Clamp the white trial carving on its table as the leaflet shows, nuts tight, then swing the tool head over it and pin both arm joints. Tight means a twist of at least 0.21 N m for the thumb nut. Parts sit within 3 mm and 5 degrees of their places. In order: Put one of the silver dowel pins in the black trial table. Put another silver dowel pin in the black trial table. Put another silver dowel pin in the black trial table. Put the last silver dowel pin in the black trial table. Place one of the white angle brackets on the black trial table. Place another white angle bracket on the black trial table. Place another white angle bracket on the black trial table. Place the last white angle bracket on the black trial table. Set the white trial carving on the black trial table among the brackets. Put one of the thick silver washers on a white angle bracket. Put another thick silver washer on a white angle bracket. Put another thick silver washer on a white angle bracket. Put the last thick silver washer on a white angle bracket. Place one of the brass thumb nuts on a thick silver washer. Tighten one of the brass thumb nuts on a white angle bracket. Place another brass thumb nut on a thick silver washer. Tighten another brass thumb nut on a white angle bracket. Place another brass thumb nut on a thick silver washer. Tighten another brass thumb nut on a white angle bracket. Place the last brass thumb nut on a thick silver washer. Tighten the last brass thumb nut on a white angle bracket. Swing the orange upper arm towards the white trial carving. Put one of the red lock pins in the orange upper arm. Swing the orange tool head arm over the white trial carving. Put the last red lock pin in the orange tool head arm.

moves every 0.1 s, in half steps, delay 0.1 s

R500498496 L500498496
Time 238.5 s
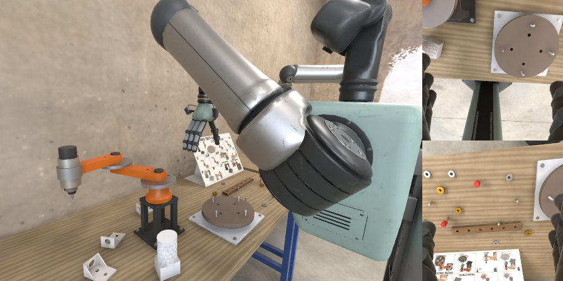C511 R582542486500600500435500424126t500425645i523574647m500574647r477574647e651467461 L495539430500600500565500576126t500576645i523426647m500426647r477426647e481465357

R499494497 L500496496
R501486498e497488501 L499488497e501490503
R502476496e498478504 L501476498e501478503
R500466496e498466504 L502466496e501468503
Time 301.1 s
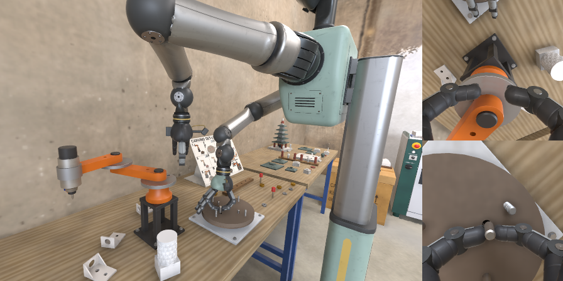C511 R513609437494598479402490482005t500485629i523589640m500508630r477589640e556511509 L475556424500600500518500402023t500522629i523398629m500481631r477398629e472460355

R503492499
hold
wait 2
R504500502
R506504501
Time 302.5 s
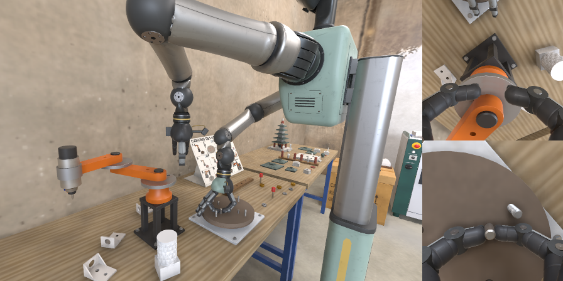C511 R513612437494598479402490482005t500485628i523589640m500508630r477589640e557513509 L475556424500600500518500402023t500522629i523398629m500481631r477398629e472460355

hold
hold
hold
hold
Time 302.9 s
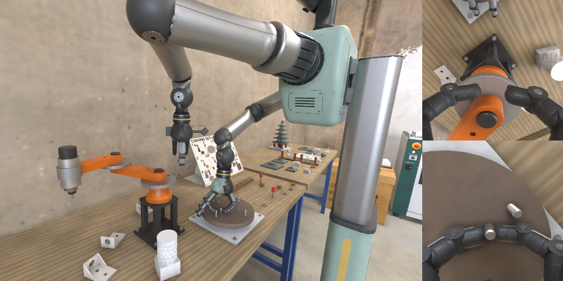C511 R513612437494598479402490482005t500485628i523589640m500508630r477589640e557513509 L475556424500600500518500402023t500522629i523398629m500481631r477398629e472460355

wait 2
Lt500503504m500496504
Lt500514512m500483513
Lt500534518m500463517
Lt500548513m500453512
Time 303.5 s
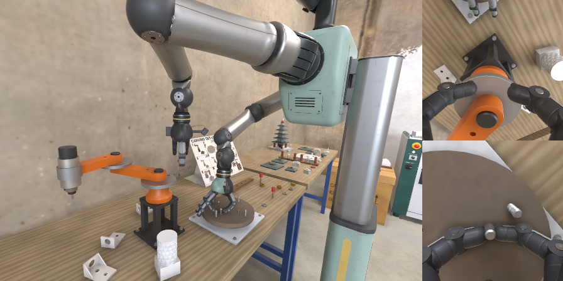C511 R513612437494598479402490482005t500485628i523589640m500508630r477589640e557513509 L475556424500600500518500402066t500540644i523398629m500457646r477398629e472460355

Lt500541506m500465505
Lt500526499m500478498
Lt500512497m500491498
hold
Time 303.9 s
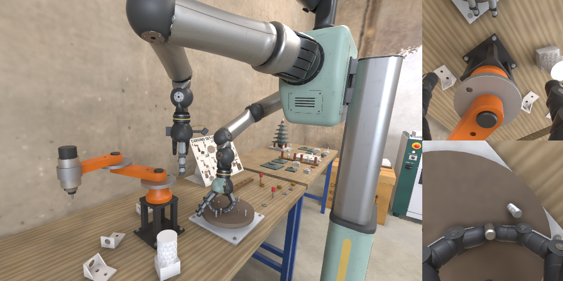C511 R513612437494598479402490482005t500485628i523589640m500508630r477589640e557513509 L475556424500600500518500402126t500573646i523398629m500428647r477398629e472460355

Lt500501499m500500499
Rt500501500m500499500 L502488501t500497500m500504500
Rt500499500m500501500 L502472501500498500500t500494500m500508500
L489464512499496502500t500491500m500510500
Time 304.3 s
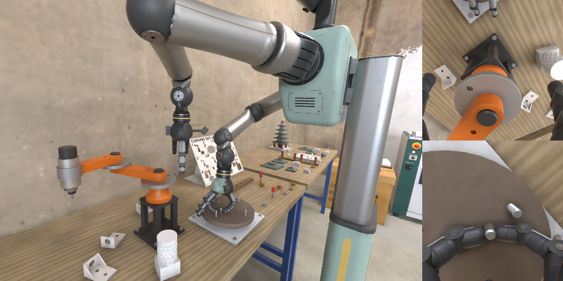C511 R513612437494598479402490482006t500485629i523589640m500509631r477589640e557513509 L475554424501600500518500402122t500571645i523398629m500431647r477398629e472460355

Rt500499500 L471464527496496503500t500489500m500511500e489472537
Rt500498500m500501500 L459474553493492508500t500491500m500511500e478456573
Rt500497500m500502500 L454488575493488517500t500493500m500511500e474458605
Rt500493501i500502498m500507500r500502498 L452496590491478525500t500494500m500511500e478452632
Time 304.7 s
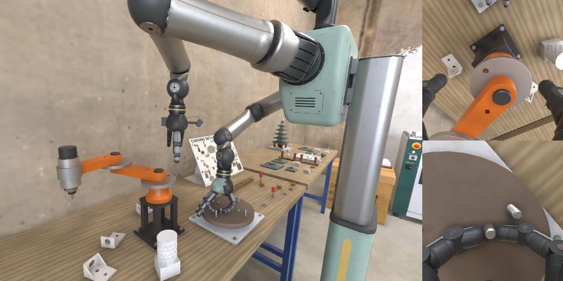C511 R513612437494598479402490482010t500483628i523589640m500510631r477589640e557513509 L464549437492600495527498404096t500560646i523398629m500446647r477398629e469452369

R504498500t500490502i500508494m500510500r500508494 L457496590491468529500t500494499m500511500e488458646
R504488500t500490502i500511492m500508500r500511492 L449486579493464526500t500493499m500511500e499464625
R506474501t500491502i500510492r500510492 L434476562497462519500t500492499m500510500e509468599
R508456507t500498500i500507495r500507494 L420482538500466509500t500492500m500505500e508484564
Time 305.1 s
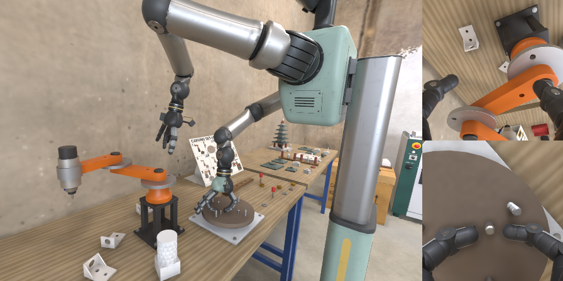C511 R514608438494597479402490482028t500473630i523599632m500519631r477599632e556512510 L451546453479597486552499415077t500552645i523398629m500458647r477398629e468443396

R513442514502500501500t500503499 L414500519502472501500t500491500m500504500e500508537
R524442539504500500500t500506499i500503498r500503498 L424536506504478497500t500491500e493534526
R540448563505500498500 L436568501505482496500t500499500m500501500e487558523
R549462582504500497500 L453590502504488497500t500499500i500502502m500507499r500502501
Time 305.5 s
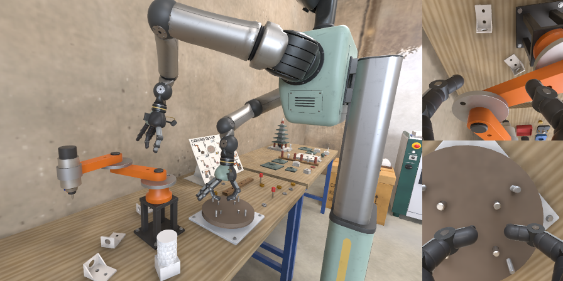C511 R520596447494598481402490482024t500478629i523602629m500519631r477603629e558506520 L434556454485598485565499424068t500546645i523398629m500460647r477398629e467449403

R553472586504500497500 L468598505503492499500t500501500i500499500m500501500r500500499
R555478587505500498500 L479604505504494502500t500497500r500499499
R553484586505500498500i500501499 L485604503504496502500t500496500e496582523
R553486586504500497500 L492604498502498501500t500495500e499586527
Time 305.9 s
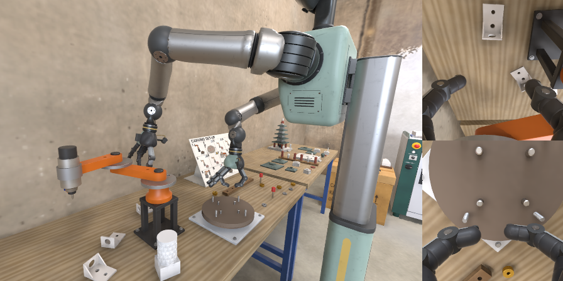C511 R531592467495599485402492482023t500479629i523602630m500519631r477602629e568502537 L429579455486598485569499427065t500544645i523398630m500462647r477397629e466465408

R553486586505500496500e555472567 L497604496502498501500t500499500m500501500e505578528
R554484589506500497500e556470563 L501600498502498501500t500497499i500501500m500506499r500503503
R553484586e564472558 L501590503t500498500i500498498m500499500r500500501e516576529
R556486586504498497500e572474556 L504578502e515574527
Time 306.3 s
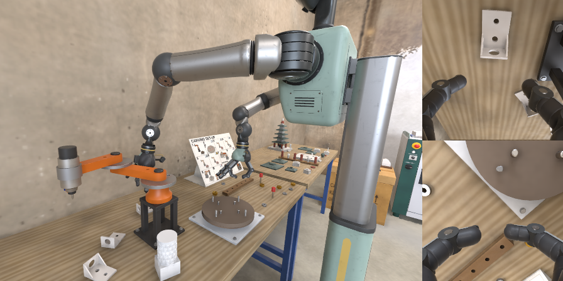C511 R542589486496599488402494482022t500479629i523601630m500519631r477602629e582496551 L428600455486598485570499428060t500541645i523401632m500464646r477398630e468481414

R556484586504500497500e574470552 L504562497502498501500
R556484586505500498500 L504546497
R556486586505500498500 L504530497r500499499
R552486588505500498500 L504516497i500497497
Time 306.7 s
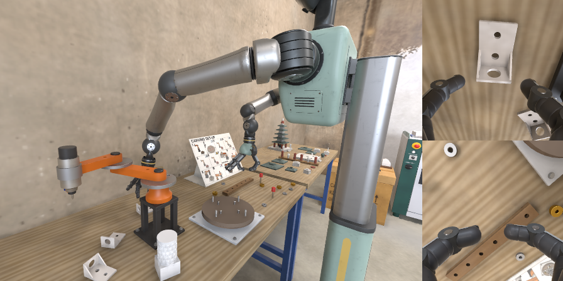C511 R554586505497600491402495481022t500479629i523601630m500519631r477602629e600490561 L428610455486598486570500429062t500541645i523399631m500461647r477399630e471490417

R550486587504500497500
R550484587504500497500
R551482590505500498500e585466520 Lr500498498
R552484588505500498500e580468512
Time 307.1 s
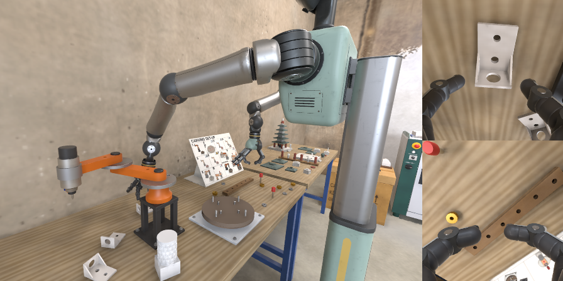C511 R563583522498600494402497481022t500479629i523601630m500519631r477602629e619484567 L428610455486598486570500429062t500541645i523400631m500461647r477399631e471491417

R552486588505500498500e580470508
R550488583505500498500e572478501
R544488577
R538490564504500497500
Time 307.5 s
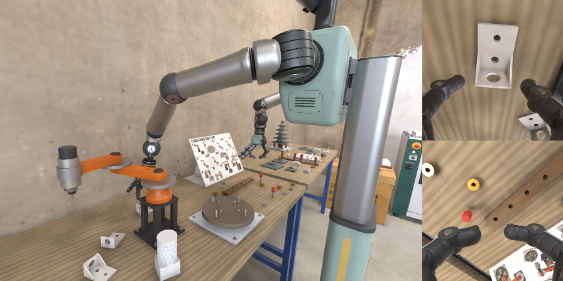C511 R574581540499600497402498481022t500479629i523601630m500519631r477602629e637478567 L428610455486598486570500429062t500541645i523400631m500461647r477399631e471491417

R529490550505500498500
R523492538
R518494526504500497500
R511496513
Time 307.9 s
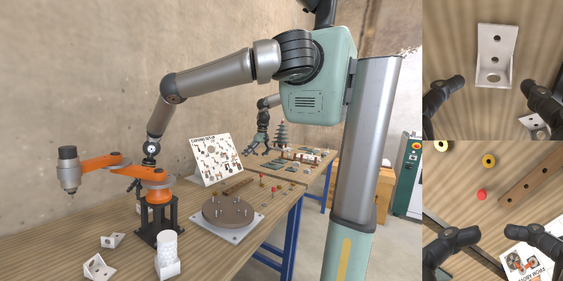C511 R580579550500600500402500481022t500479629i523601630m500519631r477602629e644477566 L429610455486598486570500429062t500541645i523400631m500461647r477399631e471491417

hold
R500498500
hold
hold
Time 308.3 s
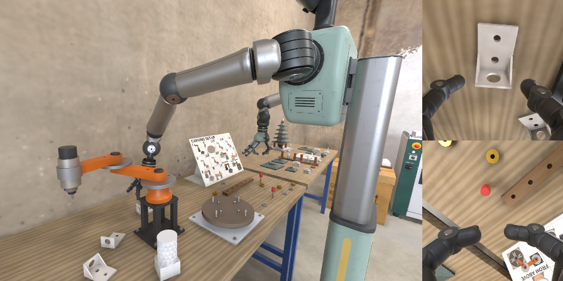C511 R580579550501600500402501481022t500479629i523601630m500519631r477602629e644477566 L429610455486598486570500429062t500541645i523400631m500461647r477399631e471491417

hold
R500498496
L500498496
R500500496
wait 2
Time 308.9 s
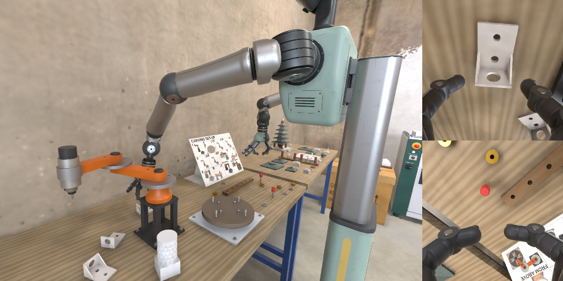C511 R580579550501600500402501481022t500479629i523601630m500519631r477602629e644477566 L428610455486598486570500429062t500541645i523400631m500461647r477399631e471491417

R501498498 L500506496
L500516496497500501500
L502524496
L501528498
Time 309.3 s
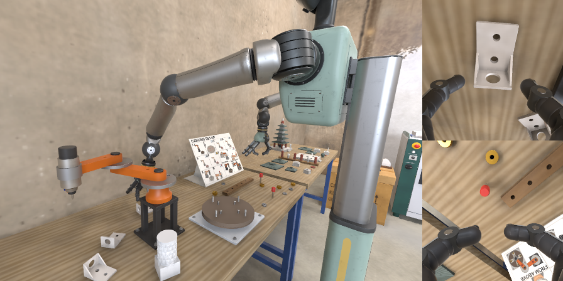C511 R580579550501600500402501481022t500479629i523601630m500519631r477602629e644477566 L428612455486598485570499429062t500541645i523400631m500461647r477399631e473494419

L502530496
L503526499
L504518497
L501512498
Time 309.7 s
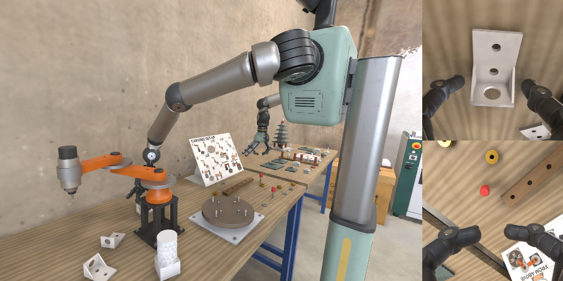C511 R580579550501600500402501481022t500479629i523601630m500519631r477602629e644477566 L428619455486598485570499429062t500541645i523400631m500461647r477399631e475499422

hold
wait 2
Lt500498500i500498498m500502500r500498498
Lt500495500m500505500
Lt500492500m500509500
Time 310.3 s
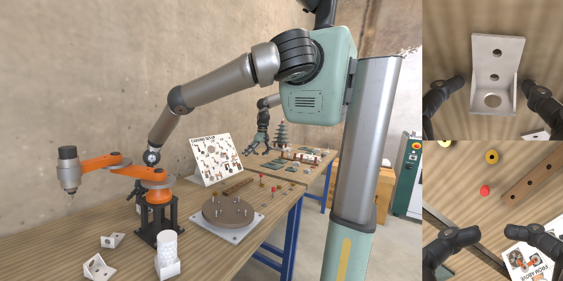C511 R580579550501600500402501481022t500479629i523601630m500519631r477602629e644477566 L428620455485598485570499429061t500540645i523400631m500461647r477399631e476500422

L502498496t500489500m500511500r500498498
Lt500498500m500502500
Lt500492498i500498498m500511497r500499499
Lt500484495i500501501m500524492r500502501
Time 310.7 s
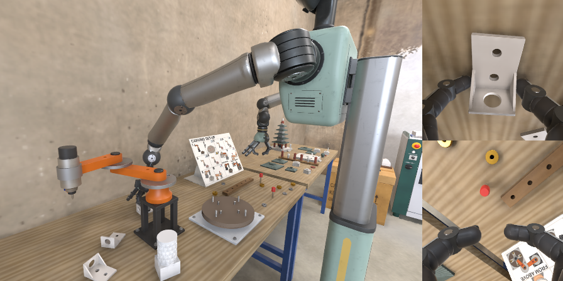C511 R580579550501600500402501481022t500479629i523601630m500519631r477602629e644477566 L428620455485598485570499429047t500534645i523400632m500469647r477400631e476500422

Lt500474492i500504503m500537485r500504503
Lt500474491i500506505m500537484r500506505
Lt500473491i500507505m500538484r500505503
Lt500473491i500507505r500503502
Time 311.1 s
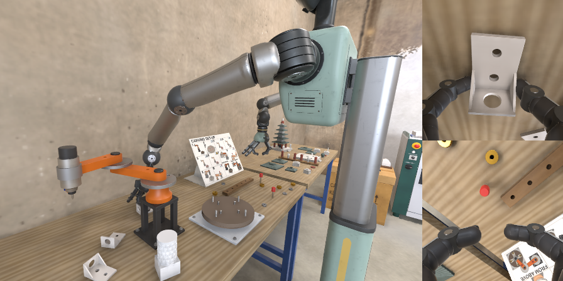C511 R580579550501600500402501481022t500479629i523601630m500519631r477602629e644477566 L428620455486598485570499429041t500531644i523406636m500472646r477408638e476500422

Lr500503502
Li500505503r500506504
L502494496
L502482496i500504502r500503502
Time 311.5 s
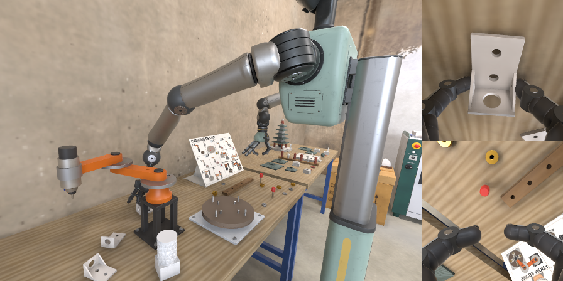C511 R580579550501600500402501481022t500479629i523601630m500519631r477602629e644477566 L428620454486598485570499429041t500531644i523413641m500472646r477413641e476500422

L502464496500502500500i500504502
L507442499500508500500i500504502
L518424501500512500500i500504502
L537416502498518499500i500504502
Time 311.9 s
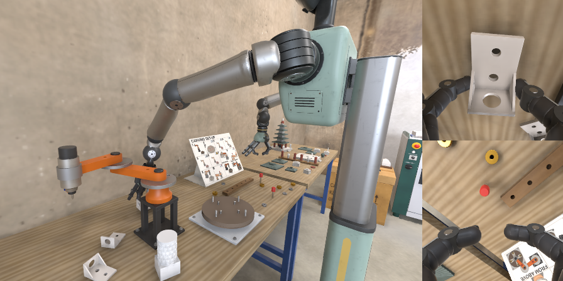C511 R579579550501600500402501481022t500479629i523601630m500519631r477602629e644477566 L429611455485598485567500426041t500531644i523416643m500472646r477414642e470490415

L557416504498524499500
L575428509496530498500i500503501
L587438512496534500500
L596450512496536500500i500503501
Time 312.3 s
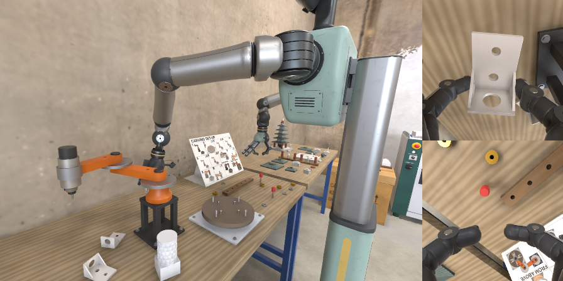C511 R580579550501600500402501481022t500479629i523601630m500519631r477602629e644477566 L444593457481597487549498413041t500531644i523421644m500472646r477414642e466478407

L601460512496534500500
L603470509496534500500
L605476505496534500500
L606482502495534497500e507486533
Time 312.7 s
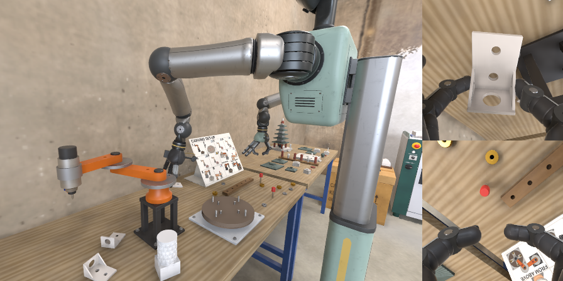C511 R580579550501600500402501481022t500479629i523601630m500519631r477602629e644477566 L464587459478597489527496404041t500531644i523422645m500472646r477414642e466474408

L607486500495534497500e512484548
L605490492495532497500e509490542
R501498498 L601492478495532497500e508498534
L594494458496530495500
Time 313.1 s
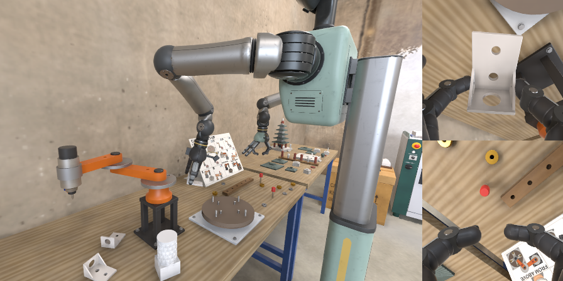C511 R580579550501600500402501481022t500479629i523601630m500519631r477602629e644477566 L486584458477597492503492400041t500530644i523422645m500472646r477414642e468472417

L589496442498530492500
L588498439500532491500
L588502444502534492500
L595506456505540491500e510524519
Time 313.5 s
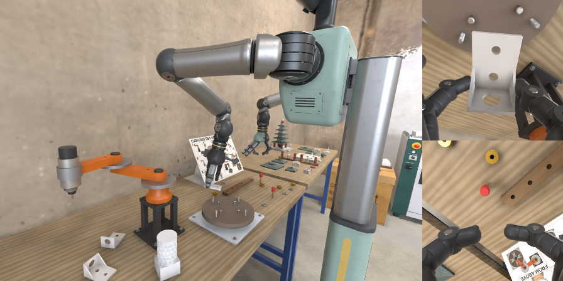C511 R580579550501600500402501481022t500479629i523601630m500519631r477602629e644477566 L506584447480598496478492403041t500530644i523422645m500472646r477414642e468475417

L598510467507544492500e517532535
L593522476506544494500e521548541
L578534483506542494500e521566521
L552544488503532495500e513566493
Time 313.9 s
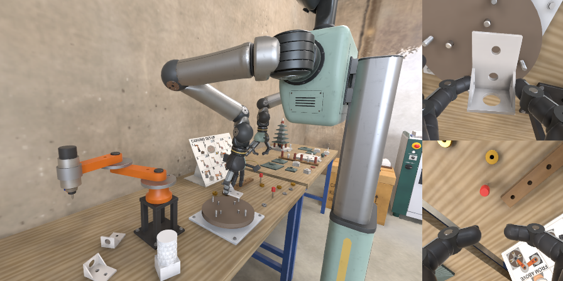C511 R580579550501600500402501481022t500479629i523601630m500519631r477602629e644477566 L526588441485599506448497415041t500530644i523422645m500472646r477414642e473486425

L528550490502522496500
L509542496501512498500
L502528496e501528473
L501512498e498516478
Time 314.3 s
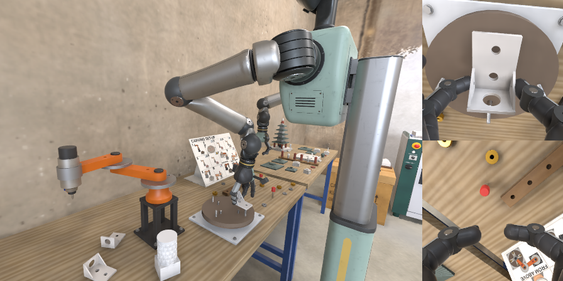C511 R579579550501600500402501481022t500479629i523601630m500519631r477602629e644477566 L532599440488599509436499423041t500530644i523422645m500472646r477414642e474495420

Le500506488
hold
hold
hold
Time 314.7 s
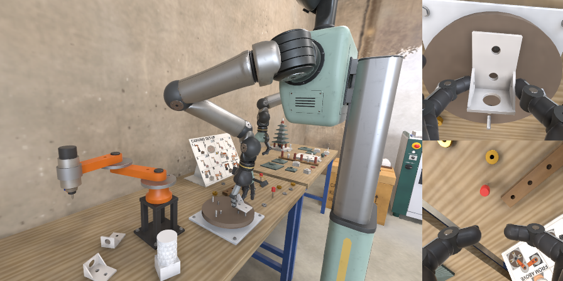C511 R580579550501600500402501481022t500479629i523601630m500519631r477602629e644477566 L532599440488599509436499423041t500530644i523422645m500472646r477414642e474497419

L499498497497500496500e493500480
L496500498496500491500e487500457
L496500498495498488500
L496502498496498491500e490502460
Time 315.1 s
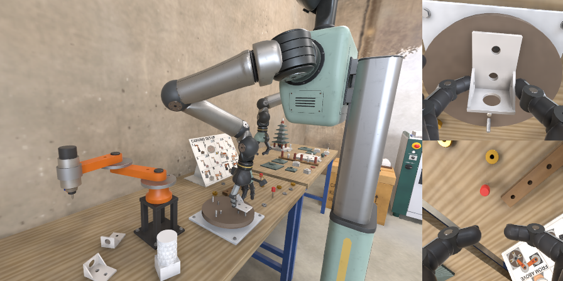C511 R580579550501600500402501481022t500479629i523601630m500519631r477602629e644477566 L531600440494600506437501423041t500530644i523422645m500472646r477414642e472496413

L498504499498500495500
L499506497
L501506498
L501506498
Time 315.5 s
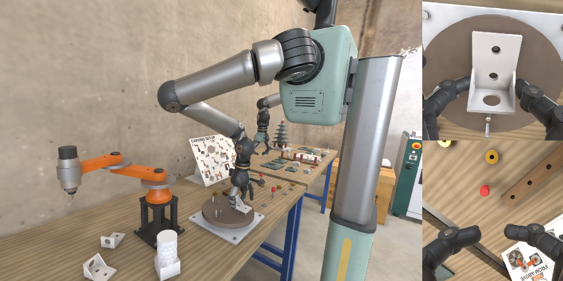C511 R580579550501600500402501481022t500479629i523601630m500519631r477602629e644477566 L531601440496600505437501423041t500530644i523422645m500472646r477414642e471498409

L501506498
L500506496
L500506496
L501508498
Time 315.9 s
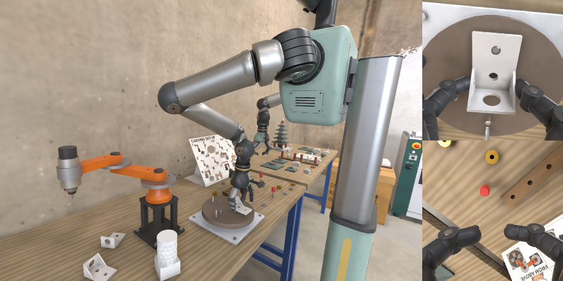C511 R580579550501600500402501481022t500479629i523601630m500519631r477602629e644477566 L531603440496600505437501423041t500530644i523422645m500472646r477414642e471499408

L500508500
L500506500
L499506497
L499508497
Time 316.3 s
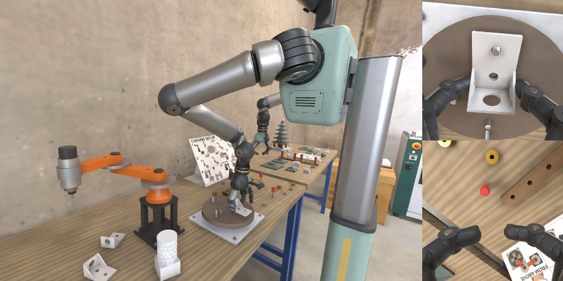C511 R580579550501600500402501481022t500479629i523601630m500519631r477602629e644477566 L531605440496600505437501423041t500530644i523422645m500472646r477414642e472500408

L499508497
L501506498
L501506498
L501504498
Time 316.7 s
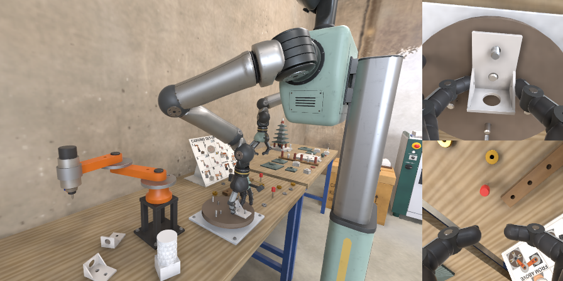C511 R580579550501600500402501481022t500479629i523601630m500519631r477602629e644477566 L531607440496600505437501423041t500530644i523422645m500472646r477414642e472501407

L501502498
hold
hold
hold
Lt500486497m500521494
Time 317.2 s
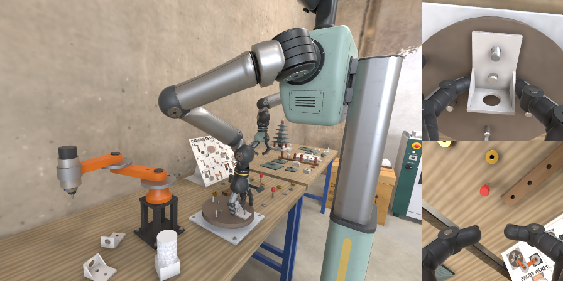C511 R580579550501600500402501481022t500479629i523601630m500519631r477602629e644477566 L531607440496600505437501423041t500530644i523422645m500472646r477414642e472502407

Lt500499500m500501500
Lt500501500m500499500
hold
Lt500501500
Lm500500499
Lt500505500i500498499m500496500r500499499
Lt500509500i500488494m500491500r500492494
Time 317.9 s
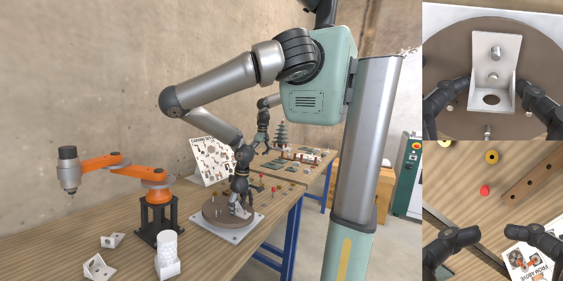C511 R580579550501600500402501481022t500479629i523601630m500519631r477602629e644477566 L531607440496600505437501423048t500534645i523422645m500468646r477414642e472502407

Li500486492r500491494
Lt500505500i500486492m500495500r500489492
Li500487491r500490492
Li500490492r500495495
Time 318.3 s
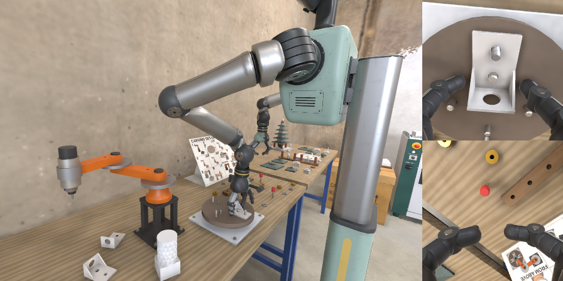C511 R580579550501600500402501481022t500479629i523601630m500519631r477602629e644477566 L531607440496600505437501423062t500540645i523407636m500461646r477403634e472502407

L501492498i500491493
L502476496r500496496
L497454494500504500500r500493494
L489434487500510500500
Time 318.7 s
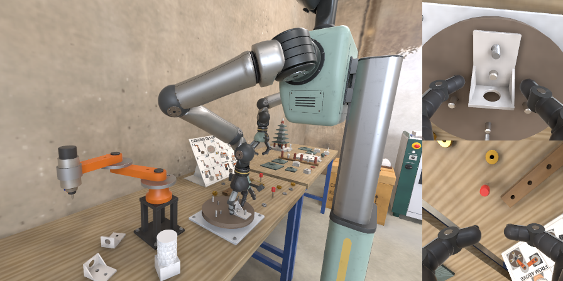C511 R580579550501600500402501481022t500479629i523601630m500519631r477602629e644477566 L531602440496600505436502423062t500540645i523397629m500461646r477403634e471499407

L473426474498518499500e474434469
L452428458498526499500r500498498e470424426
L437438445498532499500e475424384
L430450436498534499500
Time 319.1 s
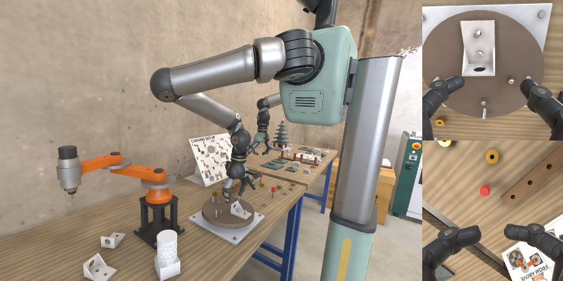C511 R580579550501600500402500481022t500479629i523601630m500519631r477602629e644477566 L521587432498600505423501437062t500540645i523397629m500461646r477397629e465484392

L425460433500534500500
L423468432500534500500e537470326
L420474430498534499500
L417482431497534501500
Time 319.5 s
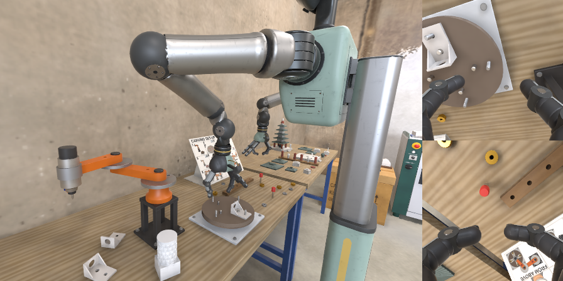C511 R579579550501600500402501481022t500479629i523601630m500519631r477602629e644477566 L507580419499600505411502455062t500540645i523397629m500461646r477397629e472475355

L416488433499532502500
L418494434499530502500
L418500437499528502500
L417504436497528501500
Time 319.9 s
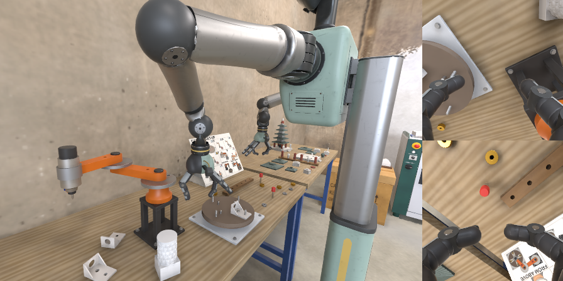C511 R580579550501600500402501481022t500479629i523601630m500519631r477602629e644477566 L486578404500600505402501480062t500540645i523397629m500461646r477397629e485473334

L415508435497526501500
L414510437499524502500
L414516437499522502500
L414518441499518502500
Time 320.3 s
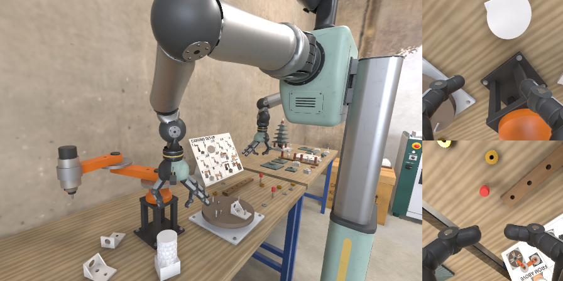C511 R579579550501600500402501481022t500479629i523601630m500519631r477602629e643477566 L467581390501600504400501498062t500540645i523397629m500461646r477397629e491473328

L413522447499516502500
L410526457499516502500
L407526474498512504500
L403522494498508504500e448500556
